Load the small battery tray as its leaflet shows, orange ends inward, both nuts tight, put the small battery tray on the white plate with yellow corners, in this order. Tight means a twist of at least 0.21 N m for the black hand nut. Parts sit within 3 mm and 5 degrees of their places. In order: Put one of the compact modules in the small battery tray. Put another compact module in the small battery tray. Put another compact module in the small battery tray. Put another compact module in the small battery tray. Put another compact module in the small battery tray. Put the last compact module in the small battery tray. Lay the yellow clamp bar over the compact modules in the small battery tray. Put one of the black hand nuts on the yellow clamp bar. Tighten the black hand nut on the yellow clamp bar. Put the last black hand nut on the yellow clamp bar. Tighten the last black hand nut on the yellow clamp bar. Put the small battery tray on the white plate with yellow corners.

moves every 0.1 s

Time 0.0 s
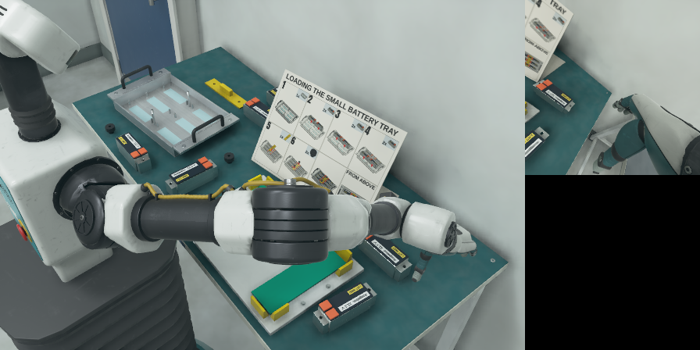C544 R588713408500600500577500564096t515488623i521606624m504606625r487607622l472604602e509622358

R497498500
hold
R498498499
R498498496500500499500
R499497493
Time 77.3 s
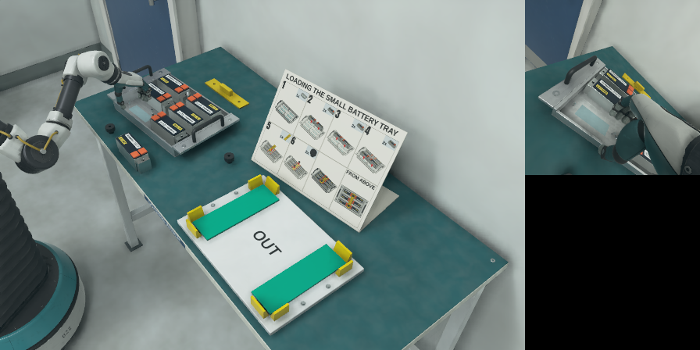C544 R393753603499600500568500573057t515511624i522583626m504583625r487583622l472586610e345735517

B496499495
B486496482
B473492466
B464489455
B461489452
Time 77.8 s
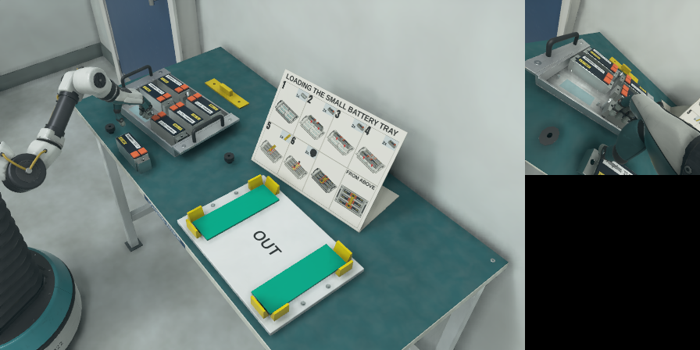C544 R398753574499600501575500566057t515511624i522583626m504583625r487583622l472586610e342734497

B466490458
B478493472
hold
hold
hold
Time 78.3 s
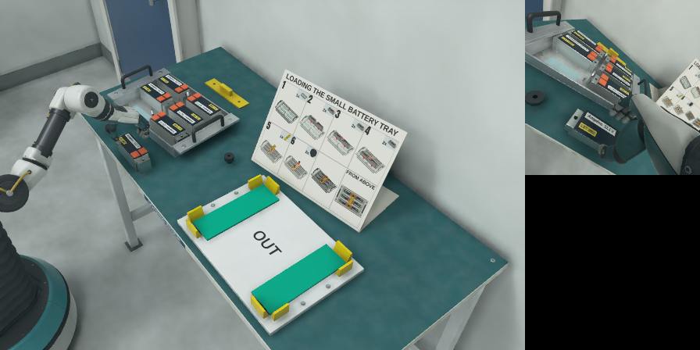C544 R399753557499600500580500561057t515511624i522583626m504583625r487583622l472586610e336736482

R500499499
hold
hold
hold
hold
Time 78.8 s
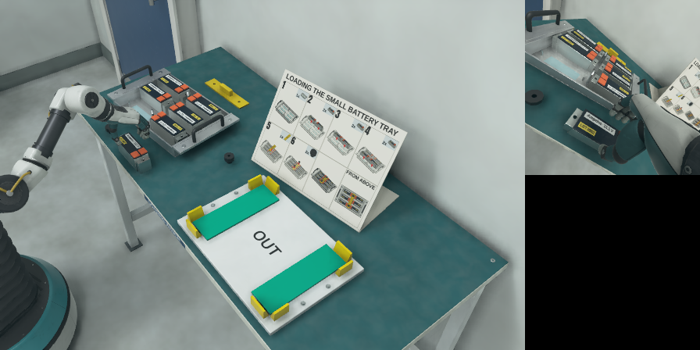C544 R399753556499600501580500561057t515511624i522583626m504583625r487583622l472586610e337735480

hold
hold
R499505500t500497500i499503500m500503500r500504500l500503500
R499512499500500499500l500502500
R498517499l500502500
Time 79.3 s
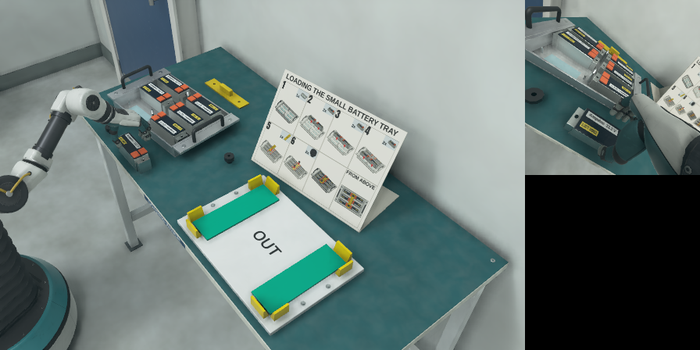C544 R399756556500600500580500561062t515508624i521585626m504586625r487587622l472588609e336736481

R499516500i500501500
R498512501
R499508500
R499504500
R499502500
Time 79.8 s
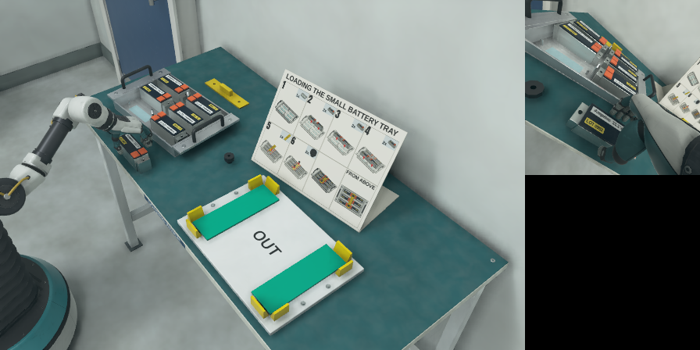C544 R399762556500600500580500561063t515508624i521586626m504586625r487587622l472589609e333738481

hold
hold
hold
Rt500512500i500489500m500488500r500488500l500490500
hold
Rt500512500i500489500m500488500r500488500l500491499
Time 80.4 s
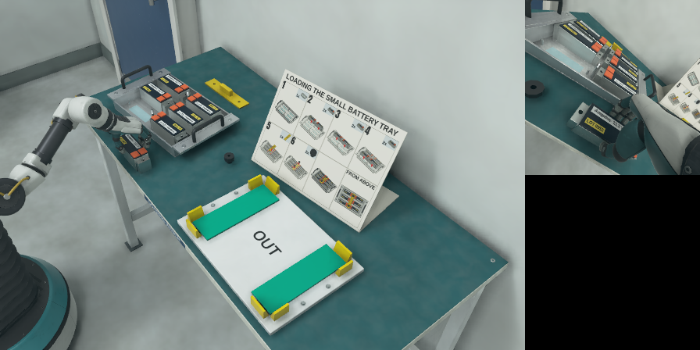C544 R399762556500600500580500561046t515515625i521576626m504576625r487576622l473579610e333738481

Rt500501500i500499500m500501500r500495500l500495499
Rt501512498i500495499m500499499r500498500
Rt502525494i500490497m500496498r500497499
Rt503531492i500486497m500493498r500495499
hold
R499495501t503532491i499483496m501490498l500496500
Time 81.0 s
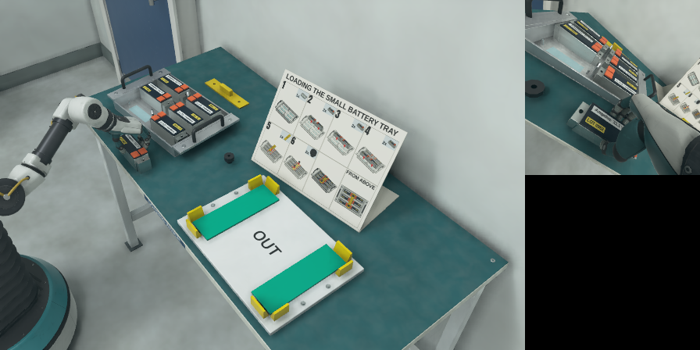C544 R399762556500600500579500561042t515518624i521575625m504575625r487575622l473575609e333738481

R499492501t502531491r501495499
R499483503l500498500
R499472505m500491498r501495499l500499500
R497462513500499499500
R496455524
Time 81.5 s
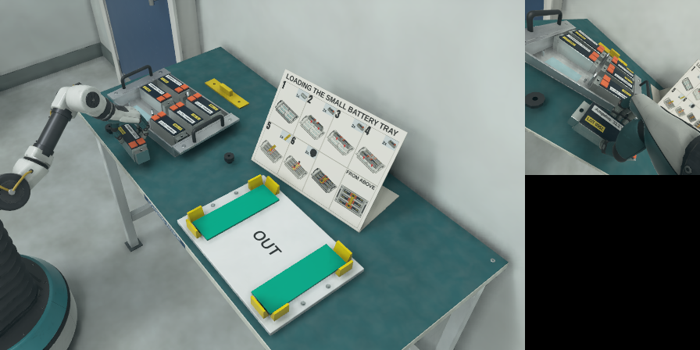C544 R399752560500600500579500561042t517518624i520575625m504575625r488574622l472573609e335737484

R495457537500498500500
R495464546500498500500
R494474552499497500500t499531491l501499500
R494480555499497500500
R493485555500497500500
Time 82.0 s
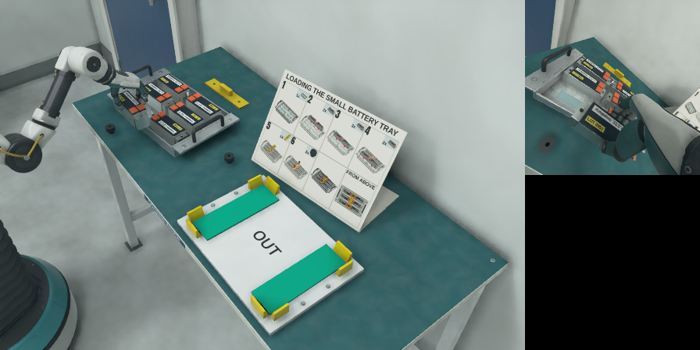C544 R398740582499600499577501564042t516518624i520575625m504575625r488574622l473573609e332735519

R493489555501497499500
R493493552500497499500
R494497548500497499500
R495500540
R496505530501499499500
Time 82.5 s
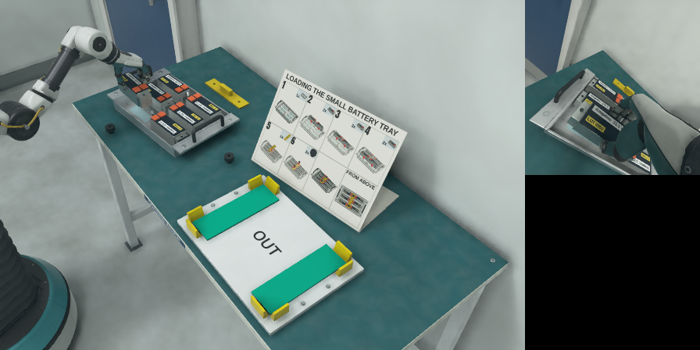C544 R395739609500600499573501568042t516518624i520575625m504575625r488574622l473573609e326725542

R497507518
R498507509
R499504503t498531491
R499501501
R498499500
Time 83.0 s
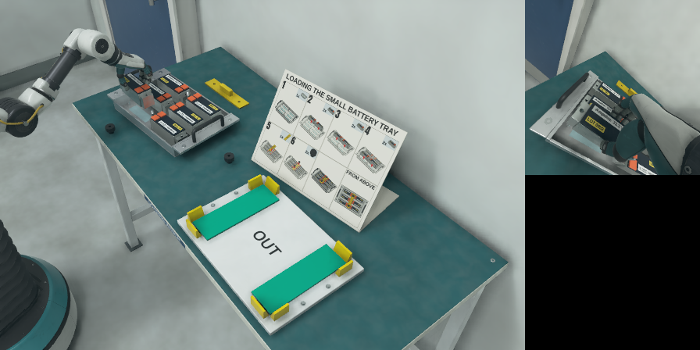C544 R395743613500600500573500568042t515518624i520575625m504575625r488574622l473573609e324723544

R498497500
hold
hold
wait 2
R498495498
hold
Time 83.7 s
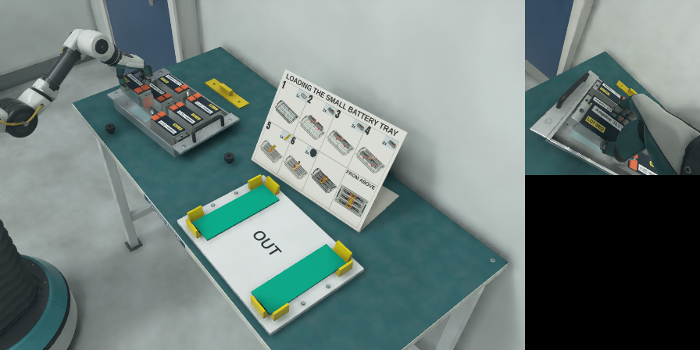C544 R395743613500600500573500568042t515518624i520575625m504575625r488574622l473573609e324724544

hold
hold
R499496499500497500500
R499498498499496500500
R498503498499497499500
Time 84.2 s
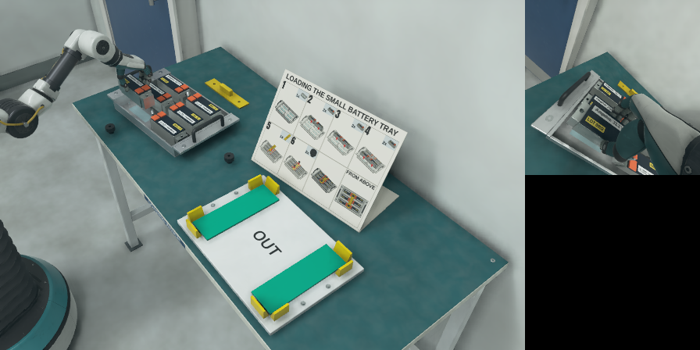C544 R395744612500600499571501571042t515518624i520575625m504575625r488574622l473573609e325724544

R498509499
R498515500t498531491i501483497r500495499l499499500
R498518500500500500500
R498518499
R498514499
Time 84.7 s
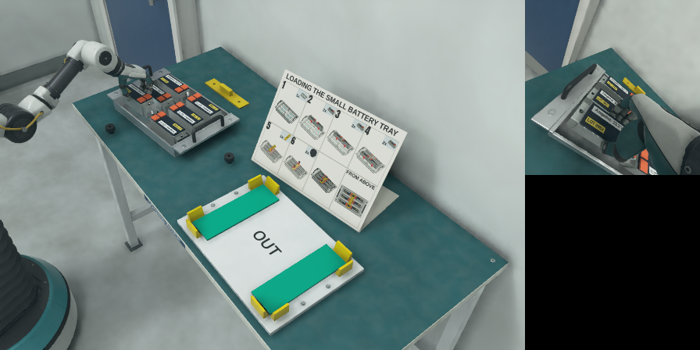C544 R395753612500600499570501571042t515518624i521575626m504575625r487575622l472573609e323727542

R499509499
R498507500
R498505500
R498504500
R498505500
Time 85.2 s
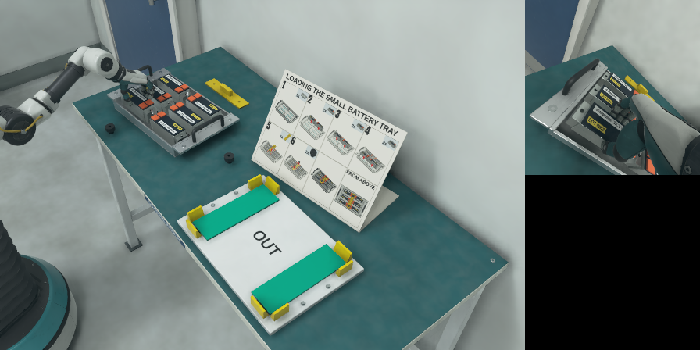C544 R395758612501600499571500571042t514518624i521575626m504575626r487575622l472573609e322728541

R498507500
R497508501m501490497l501498500
R497508501
R497507501
hold
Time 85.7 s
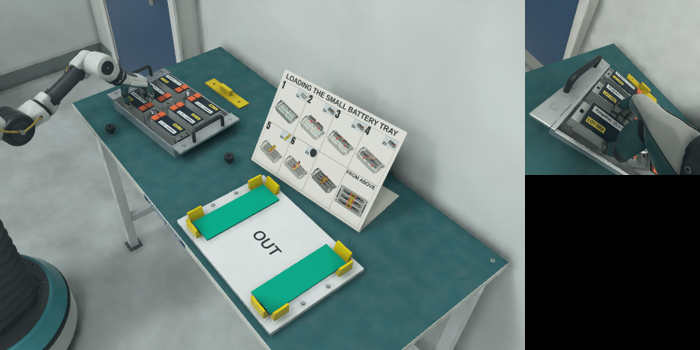C544 R395761613501600499571500571042t514517624i521575626m504574625r487574621l473572609e322729541

hold
R498495499
R498490499
R498485499
R498481499
R498482499
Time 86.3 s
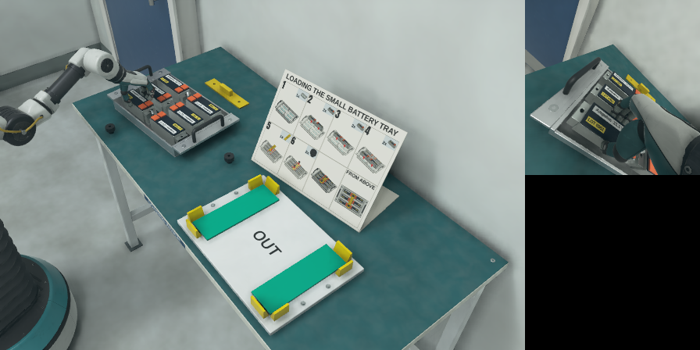C544 R395758612500600499571500571042t514518624i521575626m504575625r487574622l473572609e322728541

R498486499t500531491r500496499l499498500
R499490500
R500492500
hold
hold
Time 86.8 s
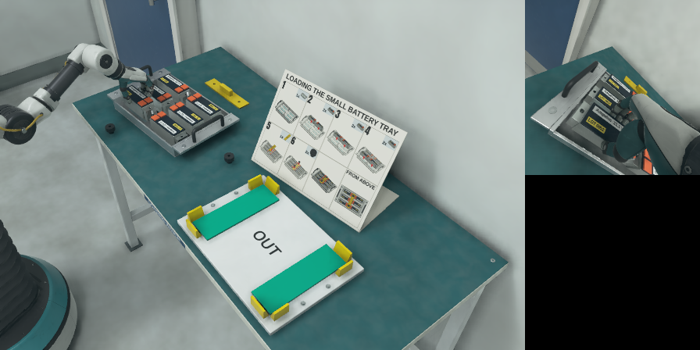C544 R395755612500600499571501571042t514517624i522575626m504575625r487575622l472572609e323727541

hold
R498495500
R498495501498501498500t502531491i499484496
R498495502497502496500
R498497502
R498500501
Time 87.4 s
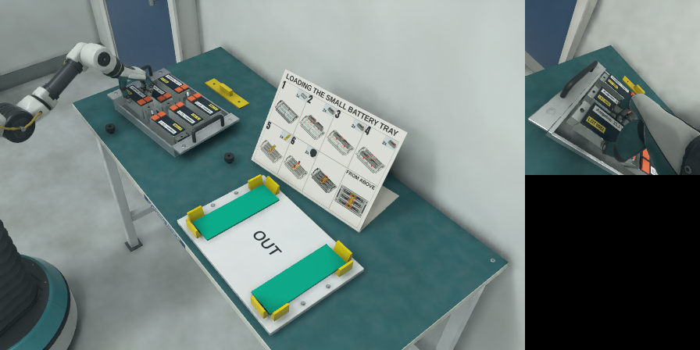C544 R395755613504600496572500570042t515517624i521575626m504575625r487574621l472572609e321727543

R499502500
R499502499
R498502499
R498502499
R498504500
